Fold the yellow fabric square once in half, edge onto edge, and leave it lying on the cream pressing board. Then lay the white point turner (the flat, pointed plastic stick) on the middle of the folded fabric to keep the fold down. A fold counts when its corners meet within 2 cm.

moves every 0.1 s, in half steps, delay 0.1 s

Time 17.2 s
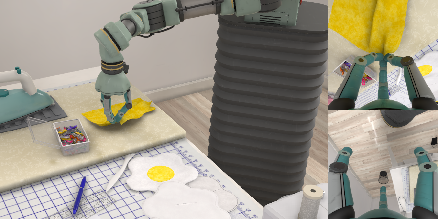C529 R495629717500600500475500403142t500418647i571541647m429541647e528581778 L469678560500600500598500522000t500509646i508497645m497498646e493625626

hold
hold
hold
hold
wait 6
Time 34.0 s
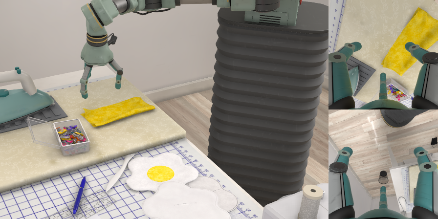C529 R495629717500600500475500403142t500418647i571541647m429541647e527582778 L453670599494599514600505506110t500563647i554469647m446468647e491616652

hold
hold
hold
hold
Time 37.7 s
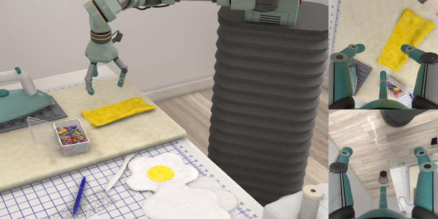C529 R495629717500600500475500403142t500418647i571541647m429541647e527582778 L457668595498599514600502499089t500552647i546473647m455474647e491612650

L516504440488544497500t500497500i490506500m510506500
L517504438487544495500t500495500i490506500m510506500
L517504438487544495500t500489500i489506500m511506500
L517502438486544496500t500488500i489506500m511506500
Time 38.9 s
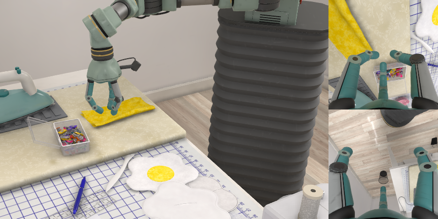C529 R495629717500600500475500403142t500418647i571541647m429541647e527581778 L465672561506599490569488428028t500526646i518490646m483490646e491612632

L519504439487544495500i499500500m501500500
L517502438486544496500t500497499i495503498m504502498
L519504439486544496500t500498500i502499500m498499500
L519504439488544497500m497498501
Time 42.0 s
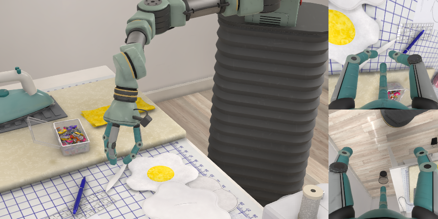C529 R495629717500600500475500403142t500418647i571541647m429541647e528582778 L476684517489592463472461412030t500523646i520488647m480488647e496618608

L507534505
L506522502
L504518502
hold
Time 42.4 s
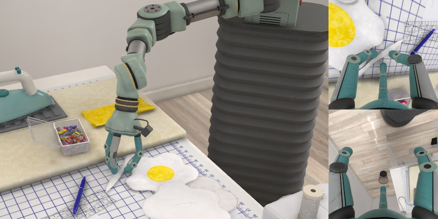C529 R495629717500600500475500403142t500418647i571541647m429541647e528582778 L476690518489592463472461412030t500523646i520488647m480488647e497623608

L504504502
hold
hold
L504500502t500495500i496502500m504501500
L503498503
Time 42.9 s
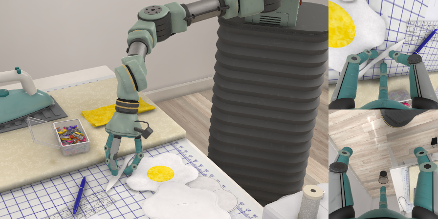C529 R495629717500600500475500403142t500418647i571541647m429541647e528582778 L476691518488592462472461412029t500523646i520489646m480490646e497624608

Lt500495500i496502500m504501500
L502498505t500495500i496502500m504501500
L504498506t500495500i496501500m504501500
L504500506t500495500i496502500m504501500
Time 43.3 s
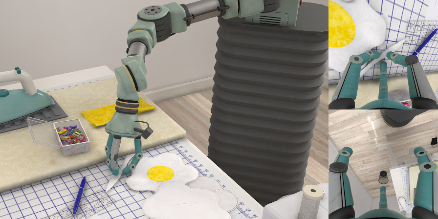C529 R495629717500600500475500403142t500418647i571541647m429541647e528582778 L476691518489592463472461412019t500517646i516492646m484492646e497624608

Lt500495500i496501500m504501500
L503498503t500495500i500499500m504501500
Lt500495500m503501500
Lt500495500m504502500
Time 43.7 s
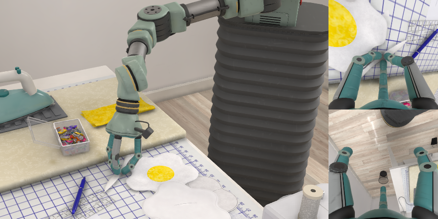C529 R495629717500600500475500403142t500418647i571541647m429541647e528582778 L476692519489592463472461412009t500510647i512494646m489494646e497624609

Lt500495500
Lm504502500
Lm505502500
hold
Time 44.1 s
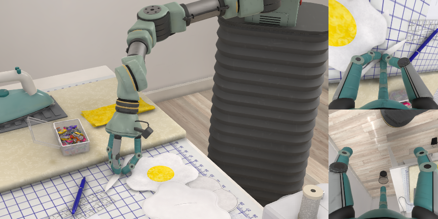C529 R495629717500600500475500403142t500418647i571541647m429541647e528582778 L476692519489592463472461412005t500505647i514493646m491495647e497624609

L504492500m502501499
L504486500t500495497i495502498m506503496
L504478500t500493496i492503497m509504495
L504470502t500492496i492504496m510505494
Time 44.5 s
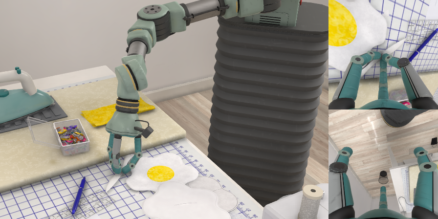C529 R495629717500600500475500403142t500418647i571541647m429541647e528582778 L477691519489592463472461412004t500505647i513493646m492495647e497624609

L503460503t500492496i491504496m511506494
L503450503t500492496i490504495m512507493
L503438503t500497499i497500499m506503497
L501434503
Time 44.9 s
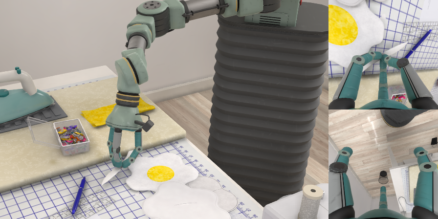C529 R495629717500600500475500403142t500418647i571541647m429541647e528582778 L477685519489592462472461412002t500503646i513495646m491495647e496620609

L502448501t500498499m505503497
hold
hold
Li497500499
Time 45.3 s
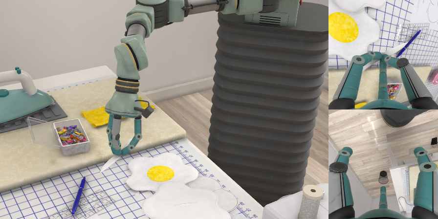C529 R495629717500600500475500403142t500418647i571541647m429541647e528582778 L476677519489592463472461412003t500503646i513495646m491494647e495614610

Lt500498498
L504494506
L501482529m505503497
L496470557
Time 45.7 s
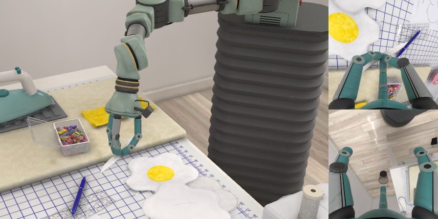C529 R495629717500600500475500403142t500418647i571541647m429541647e528582778 L476677519489592463472461412003t500504646i513494646m491495647e495614610

L492466588500506500500
L490470606500514500500e476468600
L489484621500524500500e481468609
L488494627502528501500
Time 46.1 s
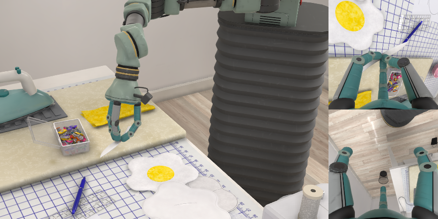C529 R495629717500600500475500403142t500418647i571541647m429541647e528582778 L475673531487592463470461413003t500504646i513494646m491495647e492610623

L489502630502532501500
L489502630500532500500
L487502629500534500500
L487502631501534498500
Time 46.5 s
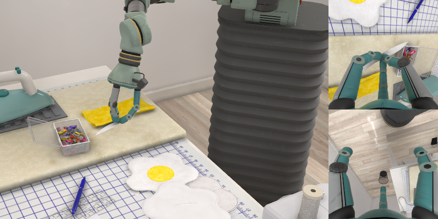C529 R495629717500600500475500403142t500418647i571541647m429541647e527582778 L472672554480592466455460420003t500504646i513494646m491495647e490605643

L487502631501534498500e517486605
L488504627501534498500
L490516613500530500500
L495530591502524501500
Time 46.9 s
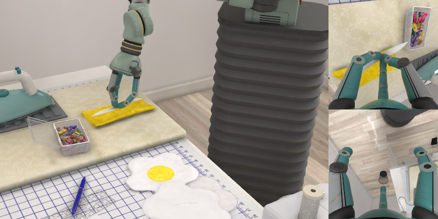C529 R495629717500600500475500403142t500418647i571541647m429541647e527582778 L469673577474592470439461431003t500504646i513494646m491495647e493603662

L497546555502514501500
L500552526
L500546504
L502534501
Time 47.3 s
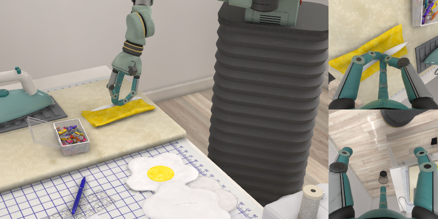C529 R495629717500600500475500403142t500418647i571541647m429541647e527582778 L468680589471592474432461438003t500504646i513494646m491495647e496608671

L503516499e499510497
Lt500498499e499500497
hold
hold
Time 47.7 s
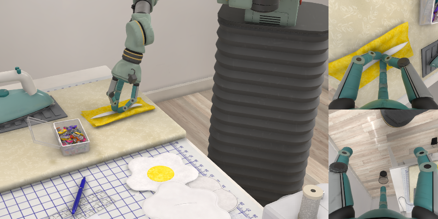C529 R495629717500600500475500403142t500418647i571541647m429541647e527582778 L468685589471592474432461438003t500504646i513494646m491495647e495611671

hold
hold
hold
L503498499
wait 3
Lm504502498
L502494501t500503499i499499499m501500498
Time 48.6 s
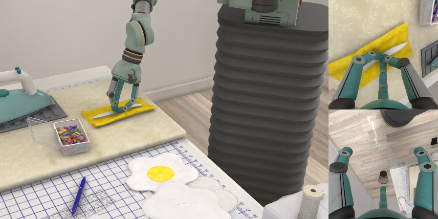C529 R495629717500600500475500403142t500418647i571541647m429541647e527582778 L468685588471592474432461438003t500504646i513494646m491495647e495611670

Lt500513500i503496500m494496499
L502490501t500510501i499499501m497498500
L504476502t500515501i506496501m490494501
L504458502t500507501i503498501m495497501
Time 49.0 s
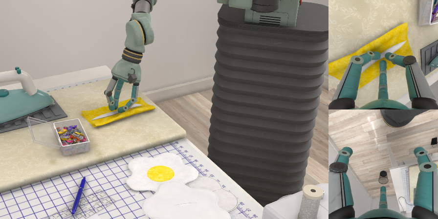C529 R495629717500600500475500403142t500418647i571541647m429541647e527582778 L468685588471592474432461438014t500514646i514492646m488492646e495611670

L506444502t500512500i510494500m489494500
L508438506t500517500i515491500m485492500
L516428513t500522500i521488500m480489500
L522416520t500525500i523487500m477487500
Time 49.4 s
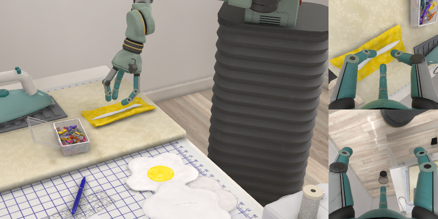C529 R495629717500600500475500403142t500418647i571541647m429541647e527582778 L469676589471592474432461438045t500532647i526485647m474485647e496605671

L529404525t500525500i524486500m476487500e522420531
L533400529t500526500i524486500m476486500
L532410526t500526499i524486499m476486499
L528430522t500520500i520489499m480488499
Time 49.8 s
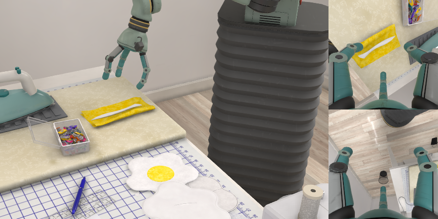C529 R495629717500600500475500403142t500418647i571541647m429541647e527582778 L473660593470592474432460438112t500565647i555468648m445468648e499592675

L516458513t500511500m488493499
Lt500506500
L502494501t500504499
Lt500501499
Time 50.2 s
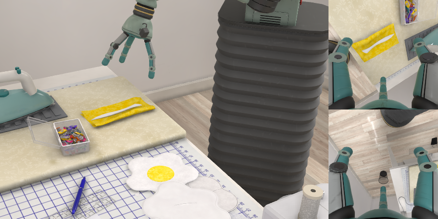C529 R495629717500600500475500403142t500418647i571541647m429541647e527582778 L476653595471592474432461438142t500582647i571459646m429459647e502584679

hold
hold
hold
hold
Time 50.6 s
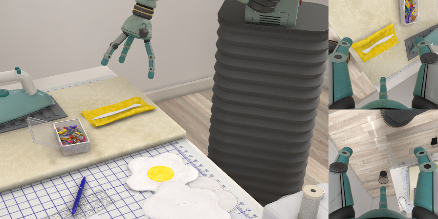C529 R495629717500600500475500403142t500418647i571541647m429541647e527582778 L475653595471592474432461438142t500582646i571459646m429459647e502584678

hold
hold
hold
hold
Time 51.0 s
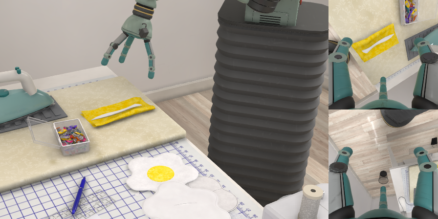C529 R495629717500600500475500403142t500418647i571541647m429541647e527582778 L475653595471592474432461438142t500582646i571459646m429459647e502584678

done
